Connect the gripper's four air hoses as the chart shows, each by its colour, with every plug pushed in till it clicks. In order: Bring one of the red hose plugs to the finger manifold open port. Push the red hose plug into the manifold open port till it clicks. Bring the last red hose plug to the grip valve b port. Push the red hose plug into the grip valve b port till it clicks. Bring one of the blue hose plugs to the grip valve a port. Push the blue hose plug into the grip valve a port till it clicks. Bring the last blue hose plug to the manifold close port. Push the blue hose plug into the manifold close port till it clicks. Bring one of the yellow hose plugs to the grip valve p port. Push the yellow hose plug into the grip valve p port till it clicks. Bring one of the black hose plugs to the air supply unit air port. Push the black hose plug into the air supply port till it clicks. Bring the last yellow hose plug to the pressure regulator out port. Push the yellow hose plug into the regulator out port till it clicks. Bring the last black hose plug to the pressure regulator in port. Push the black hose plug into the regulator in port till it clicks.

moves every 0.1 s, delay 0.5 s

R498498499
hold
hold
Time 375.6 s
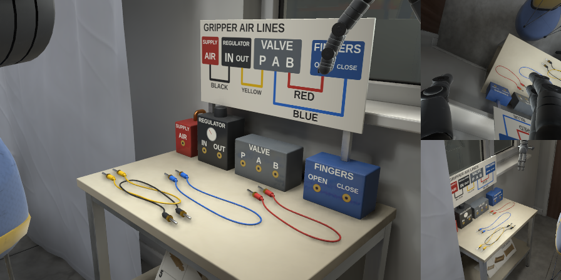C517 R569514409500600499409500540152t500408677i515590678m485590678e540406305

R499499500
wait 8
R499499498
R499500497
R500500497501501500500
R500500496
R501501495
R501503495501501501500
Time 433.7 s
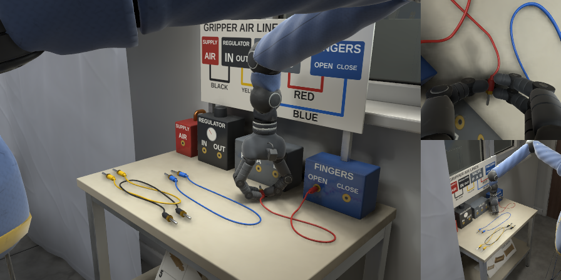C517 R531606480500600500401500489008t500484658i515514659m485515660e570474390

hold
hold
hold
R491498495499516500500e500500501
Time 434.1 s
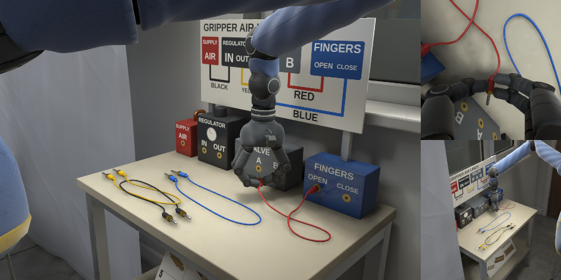C517 R529598479500600500401500489008t500484658i515514659m485515660e570470388

R485498492498532500500e500504503
R484500492498540500500i500495498e500507503
R487502494497542501500t500507497i500494498m500494497e501509502
R492503498498536502500m500493497e501510501
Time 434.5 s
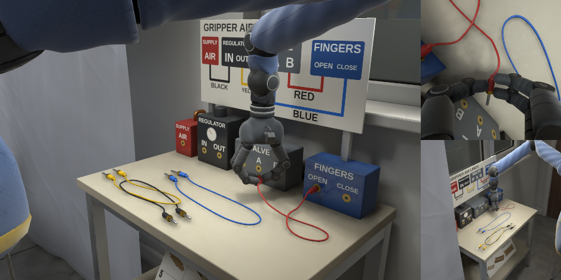C517 R529597479500600500401500489008t500484658i515514659m485515660e570470388

R497505502498527501500t500508496i500493497m500492497e501508502
R499504501499515501500
hold
Rt500507497i500494498m500493497
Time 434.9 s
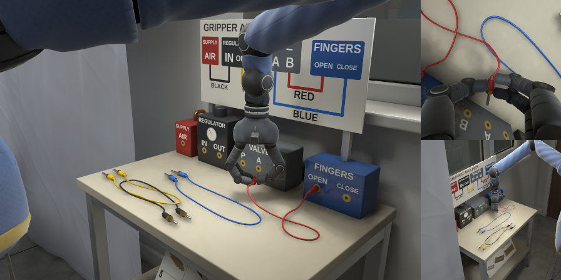C517 R525597477500600498404500527008t500484658i515514659m485515660e570471389

R499498500t500506497i500495498m500494497
hold
hold
hold
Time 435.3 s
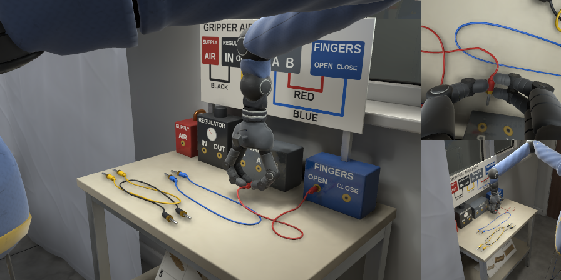C517 R523599477497600496423500563007t500484658i515514660m485514660e570473390

hold
R514497514t500508496i500494497m500493497
R527497527499500500500
R523498524
